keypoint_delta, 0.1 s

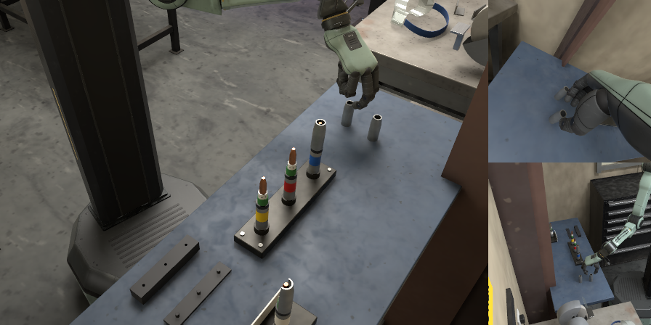R 256 674 916, 0 100 0, 51 0 -86, 38, tips 19 27 149, 31 85 150, 8 85 149, -13 49 80. Base. Camera 767, 0 70 71, 100 0 0

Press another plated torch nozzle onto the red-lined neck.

R500504503t500500500i500500500m500501500r500500499 B500500500
